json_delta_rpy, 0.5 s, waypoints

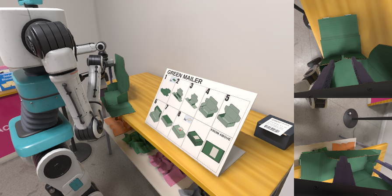R 307 53 888, 25 49 -84, 21 82 54, 0. L 470 294 859, 2 0 -100, 96 -27 2, 53. Base. Camera -76 -778 1264, 60 68 -42, 74 -67 -3

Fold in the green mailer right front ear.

{"right": {"position": {"x": -9.6, "y": -15.0, "z": -66.6}, "rotation": {"roll": 3.6, "pitch": 3.1, "yaw": 1.6}}, "left": {"position": {"x": -0.2, "y": -0.1, "z": -9.8}, "rotation": {"roll": 0.0, "pitch": 0.6, "yaw": -0.1}, "grip": 0.43}}
